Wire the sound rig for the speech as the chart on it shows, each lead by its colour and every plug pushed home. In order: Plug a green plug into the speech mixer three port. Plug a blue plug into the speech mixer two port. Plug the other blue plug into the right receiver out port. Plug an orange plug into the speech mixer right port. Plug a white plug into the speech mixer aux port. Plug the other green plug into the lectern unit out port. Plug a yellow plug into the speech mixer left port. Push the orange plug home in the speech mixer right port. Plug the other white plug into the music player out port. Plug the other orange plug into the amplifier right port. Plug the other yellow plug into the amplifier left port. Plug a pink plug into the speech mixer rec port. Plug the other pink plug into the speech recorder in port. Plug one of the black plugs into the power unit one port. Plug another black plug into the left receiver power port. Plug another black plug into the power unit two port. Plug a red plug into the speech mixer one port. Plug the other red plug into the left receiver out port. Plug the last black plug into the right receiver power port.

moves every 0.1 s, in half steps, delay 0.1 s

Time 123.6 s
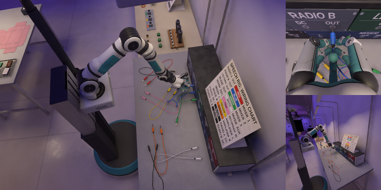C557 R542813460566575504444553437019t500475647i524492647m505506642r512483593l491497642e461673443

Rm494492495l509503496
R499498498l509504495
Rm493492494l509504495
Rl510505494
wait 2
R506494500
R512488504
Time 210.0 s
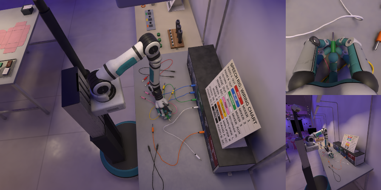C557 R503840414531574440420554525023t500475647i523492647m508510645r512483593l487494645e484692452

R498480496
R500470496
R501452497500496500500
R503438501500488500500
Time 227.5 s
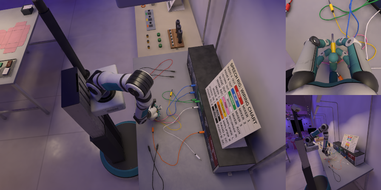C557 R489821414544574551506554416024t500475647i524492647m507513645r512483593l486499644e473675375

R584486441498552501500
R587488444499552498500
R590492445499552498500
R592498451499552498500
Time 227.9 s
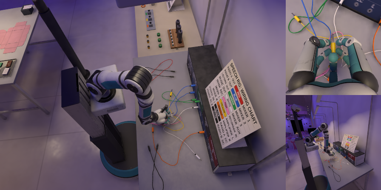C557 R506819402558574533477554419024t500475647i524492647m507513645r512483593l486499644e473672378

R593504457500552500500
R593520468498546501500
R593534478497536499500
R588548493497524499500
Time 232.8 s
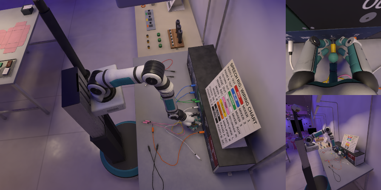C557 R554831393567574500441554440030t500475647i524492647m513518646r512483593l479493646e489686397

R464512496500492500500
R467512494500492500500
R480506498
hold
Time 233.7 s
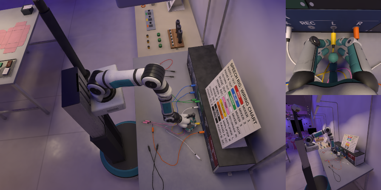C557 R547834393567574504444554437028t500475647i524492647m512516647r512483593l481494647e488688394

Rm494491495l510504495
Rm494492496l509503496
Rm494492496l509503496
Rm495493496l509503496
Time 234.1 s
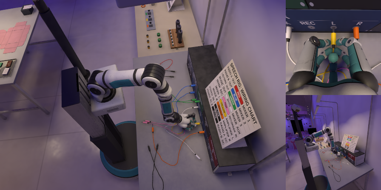C557 R547834393567574504444554437020t500475647i524492647m505507642r512483593l491497642e488688394

Rm494492495l509503495
Rl509504495
Rm493492494l510504494
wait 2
R506494500
R513490501
R518492501m492492493
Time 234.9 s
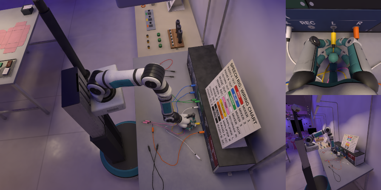C557 R548834393567574504444554437020t500475647i524492647m506506643r512483593l493496643e488687394

R520496500m491492492
R522496502l511504493
R524494501l512503492
R527496502
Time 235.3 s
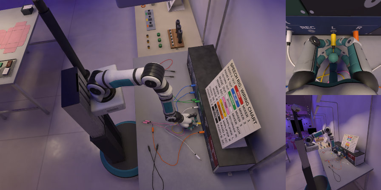C557 R550834393566575504444553437021t500475647i524492647m504508643r512483593l491499643e489687394

R527496502m493489492
R527496502l513501492
R524496501
R522496500m494488492l513500493
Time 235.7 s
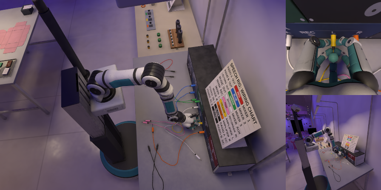C557 R553834393566575504443553437021t500475647i524492647m503509643r512483593l490500643e489688395

R518496501
R504496500
R493496499
R495498498
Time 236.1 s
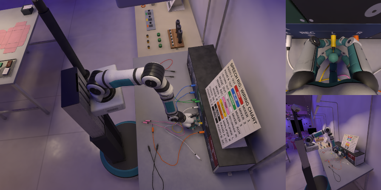C557 R552833393566575504444553437021t500475647i524492647m504508643r512483593l491499643e489688395

hold
Rm492491492
hold
Rm503505500l493498504
Rm504505500l491497504
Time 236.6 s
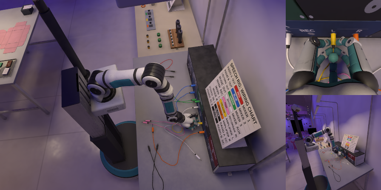C557 R552834393566575504444553437020t500475647i524492647m505507643r512483593l492497643e489688395

hold
R498498501m505506502
Rm504505503
Rm502503503
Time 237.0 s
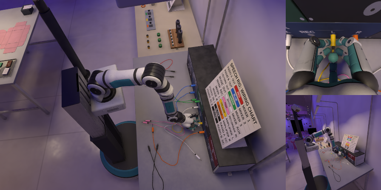C557 R552833393567574504444554437025t500475647i524492647m509513643r512483593l483495646e489688395

hold
Rm500500502
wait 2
R496488500
R492476497
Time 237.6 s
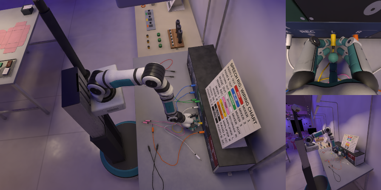C557 R552833393567574504444554437027t500475647i524492647m511515647r512483593l483495647e488687395

R490466480
R491464463
R494474444
R498490434
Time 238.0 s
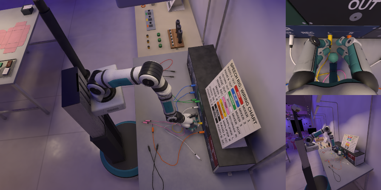C557 R551827389567574504444554437027t500475647i524492647m511515647r512483593l483495647e485682392

R500496444
R501498461
R500496480
hold
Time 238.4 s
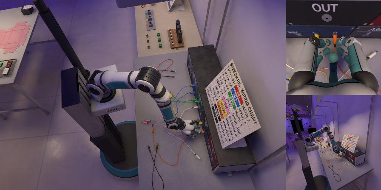C557 R551826376567574505444554437027t500475647i524492647m511515647r512483593l483495647e482682384

hold
hold
hold
R500514500
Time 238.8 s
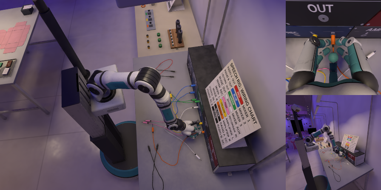C557 R551826376567574504444554437027t500475647i524492647m511515647r512483593l483495647e482682384

R503528501
R505532502
R505528502
R503516501
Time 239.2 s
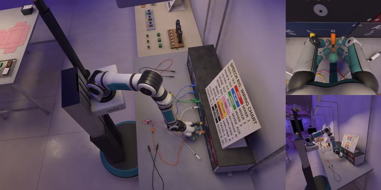C557 R552833376567575505444554437027t500475647i524492647m511515647r512483593l483495647e485688383

hold
R498498501
hold
Rm496495500l506502500
Rm493491495l511503495
Rm493490494l512504494
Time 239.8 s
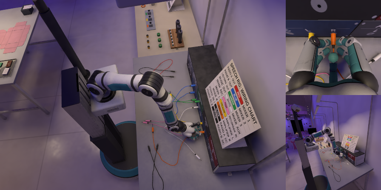C557 R553833376567574504444554437026t500475647i524492647m510513647r512483593l485495647e485689383

Rm492490493l512504493
Rm494491494l510504494
Rm494492494l510504494
Rm493491494l511505492
hold
Rl511506492
Rm491491492
hold
Rm490492492
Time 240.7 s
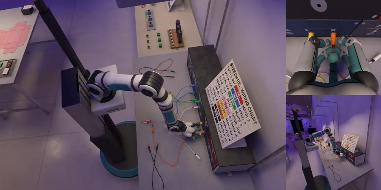C557 R553833376567574504444554437020t500475647i524492647m505507644r512483593l492497643e485689383

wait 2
Rm489493492
R498496501
hold
R498496501
hold
Rm490492492
hold
R503498501m491491492
R507496501
R513496501m492491492
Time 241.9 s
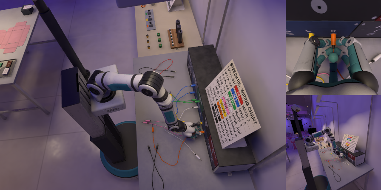C557 R553833377566575504444554437021t500475647i524492647m504508644r512483593l492498643e486689383

R520498500
R522498502m493489492l513503492
R522496500l513502492
R522496500l513501492
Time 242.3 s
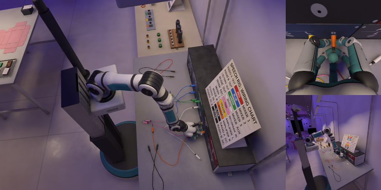C557 R554833377566575504444553437022t500475647i524492647m503510644r512483593l490500643e486689384

Rl514502492
R513496499
R497496499
R493496499
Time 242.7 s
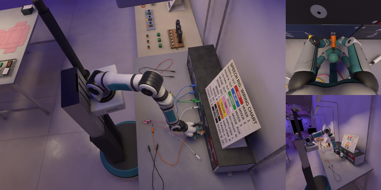C557 R554833377566575504444553437022t500475647i524492647m503510644r512483593l490500644e486689384

hold
Rm492489492l513504492
Rl513505492
hold
Rm504505500l494498500
hold
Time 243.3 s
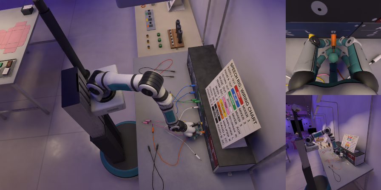C557 R553833377566575504444553437021t500475647i524492647m504509644r512483593l491499644e486689383

hold
Rm504505500l494497500
Rm504504501l494497501
Rm503502502l496498502
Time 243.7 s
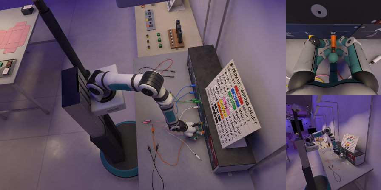C557 R554833376567574504444554437026t500475647i524492647m508514643r512483593l485497643e486689383

Rl499499502
Rm500499502l501499502
Rm500499501l501499501
Rm500499501
Rl500500501
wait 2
R489488500
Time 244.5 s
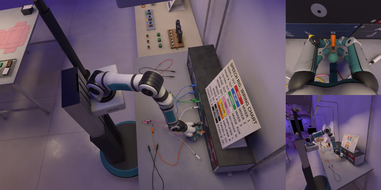C557 R554833376567574504444554437027t500475647i524492647m511515646r512483593l482494647e486689383

R478476500
R462464497
R446460495500504500500
R445470488500524500500
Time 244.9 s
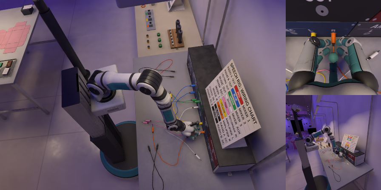C557 R548827376567574504444554437027t500475647i524492647m511515646r512483593l482494647e482681383

R456482482500544500500
R470494474500556500500
R480500467500564500500
R485504463500566500500
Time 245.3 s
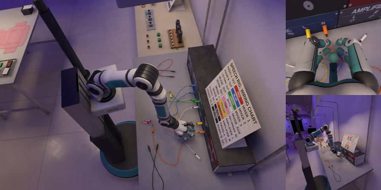C557 R540824371565574486429554455027t500475647i524492647m511515646r512483593l482494647e481678386

R488504462498566501500
R491504458498564501500
R494506459498560501500
R496506460498540501500
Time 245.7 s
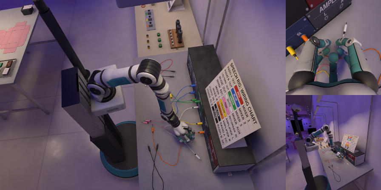C557 R537825360548574454416554499027t500475647i524492647m511515646r512483593l482494647e485680395

R495506463500518500500
R496504476
R499500492
hold
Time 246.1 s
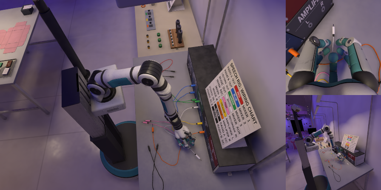C557 R536826354542575448416554510027t500475647i524492647m511515646r512483593l482494647e485681393

hold
R508504488
R521510472
R532520458
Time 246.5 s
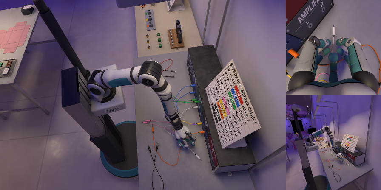C557 R538827352542574448416554510027t500475647i524492647m511515646r512483593l482494647e486683391

R537528450500498500500
R531530459
R517532473
R508528488
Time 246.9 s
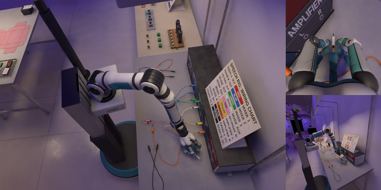C557 R545834343542575448416554509027t500475647i524492647m511515646r512483593l482494647e488692386

R501524497
R498518501
R499514498
R499510498
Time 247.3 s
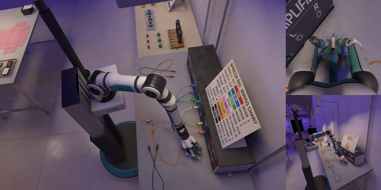C557 R546839341542574448416554509027t500475647i524492647m511515646r512483593l483494647e489697385

R498506501
Rm499503501l497503501
R498504501m498506502l494504502
Rm497508503l492506502
Rm495509503l490507503
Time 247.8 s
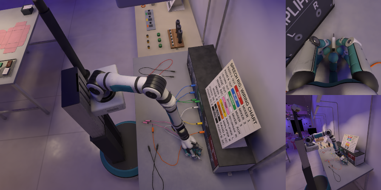C557 R546840341542574448416554509026t500475647i524492647m511513646r512483593l485494646e489697385

Rm491499500l504508500
Rm490492493l510506494
Rl510506494
Rm496497496l504503497
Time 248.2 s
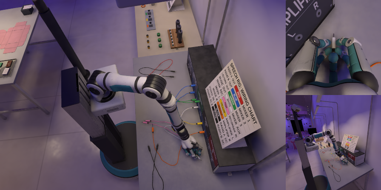C557 R546840341542574448416554509021t500475647i524492647m505509644r512483593l490497644e489697385

Rm498501500l497503501
Rm497501500l496503502
Rm497500499l495502502
Rm497500499l495501503
Rm498500499l494501503
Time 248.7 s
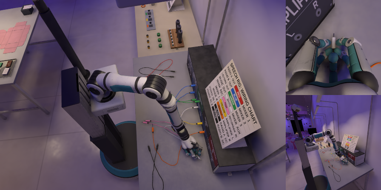C557 R546840341542574448416554509021t500475647i524492647m505509643r512483593l490498643e489698385

Rm499501500l493500503
Rl492500504
Rm500502501l492499504
Rm501503501l491499504
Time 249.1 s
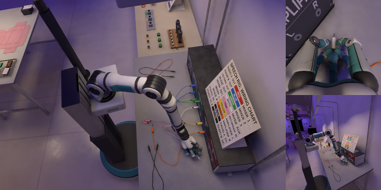C557 R546840341542574448416554509022t500475647i524492647m505509643r512483593l489497644e489698385

Rm502504502l490498505
R498500501m503505503l489497505
R498498501m504505503l488497505
Rm504506503l488498505
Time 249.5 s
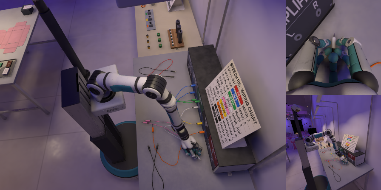C557 R546840341542574448416554509022t500475647i524492647m506510643r512483593l488495645e489697385

Rm504505503
Rm503505503l490500504
Rm503505503
Rm497495500l505503500
Rm493490493l512505493
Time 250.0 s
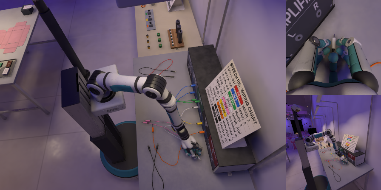C557 R546840341542574448416554509025t500475647i524492647m510513646r512483593l484493647e489697385

Rl511505493
Rl508504494
Rl504502498
Rm497498498l504503498
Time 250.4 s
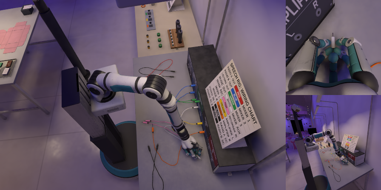C557 R546840341542574448416554509020t500475647i524492647m505505641r512483593l492496642e489697385

hold
Rl505503497
hold
Rl505503497
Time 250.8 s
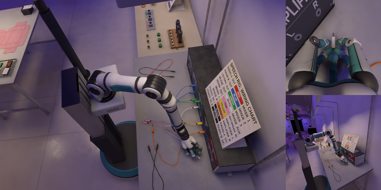C557 R546840341542574448416554509020t500475647i524492647m505506641r512483593l493496642e489697385

hold
hold
R498496501
R498494501
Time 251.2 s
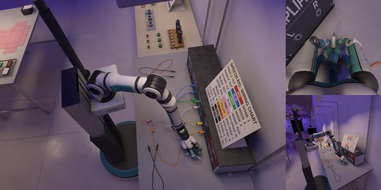C557 R546840341542574448416554509020t500475647i524492647m505506641r512483593l494497642e489697385

R498494501
hold
R498496501
R498494501
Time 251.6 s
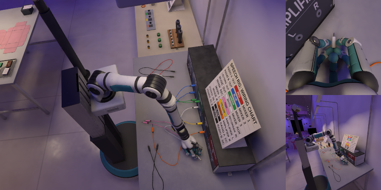C557 R546839341542574448416554509020t500475647i524492647m505506641r512483593l494497642e489697385

R498492501
R498490501
R498488501
R498488501
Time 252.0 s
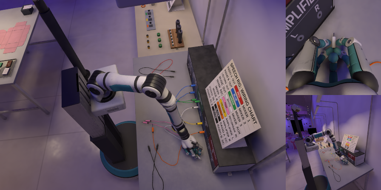C557 R546838342542574448416554509020t500475647i524492647m505506641r512483593l494497642e488695385

R497490499
hold
R498498501
hold
hold
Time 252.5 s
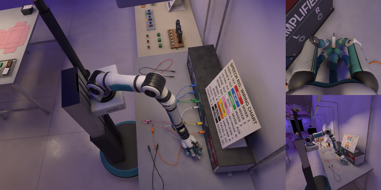C557 R546837342542574448416554509020t500475647i524492647m505506641r512483593l494497642e488694385

hold
R498482501
R497464497
R488444481
R480428463
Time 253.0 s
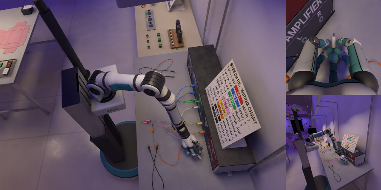C557 R546833341542574448416554509020t500475647i524492647m505506641r512483593l494497642e487691385

R474420454500498500500
R469420461500496500500
R469422498500484500500
R472424536500470500500
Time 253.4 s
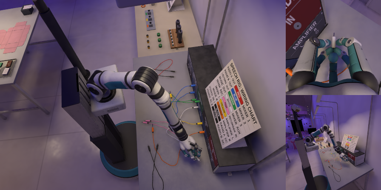C557 R541817333543574449416554507020t500475647i524492647m505506641r512483593l494497642e478676381

R475436558500458500500
R477448568500452500500
R476462577500448500500
R476474584500446500500
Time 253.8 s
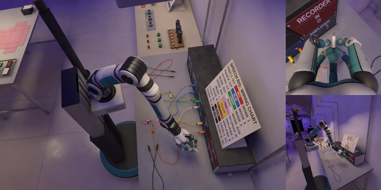C557 R535801346558574466418554478020t500475647i524492647m505506641r512483593l494497642e465659384

R480490586502446499500
R482502588502448499500
R485508589502450499500
R488512590502454499500
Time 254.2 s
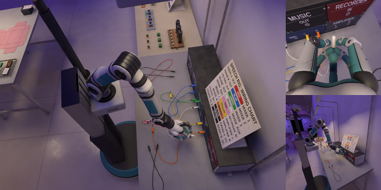C557 R531800366566574491433553449020t500475647i524492647m505506641r512483593l494497642e463656386

R504522583503468501500
R523528571500484500500
R534528544500494500500
R532522519
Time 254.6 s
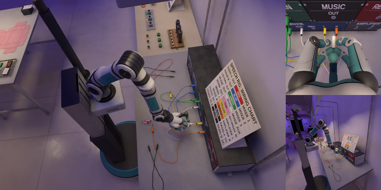C557 R534805383567575504444553436020t500475647i524492647m505506641r512483593l494497642e469661390

R519510505
hold
hold
hold
